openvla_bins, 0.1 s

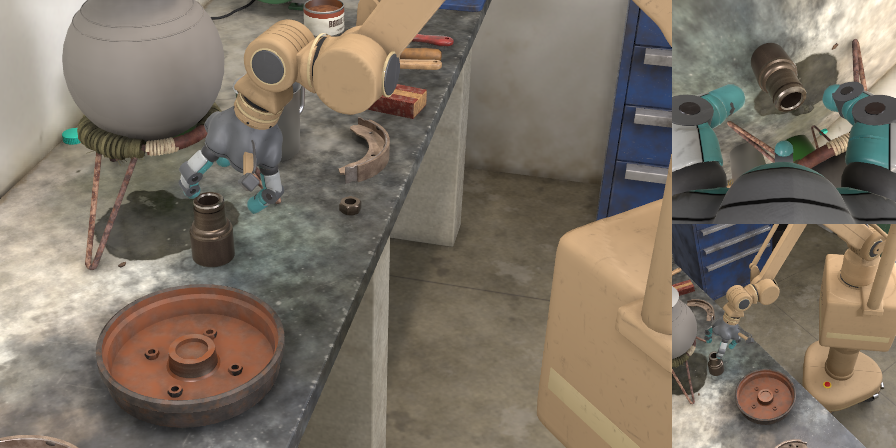R -149 -59 1385, -38 67 64, -84 -54 8, 79, tips 0 -50 119, 43 25 119, -43 25 119. Camera 838, -1 -84 -55

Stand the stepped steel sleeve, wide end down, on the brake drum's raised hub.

124 135 135 128 128 128 135 128 128 128 128 128 128 128 128 128
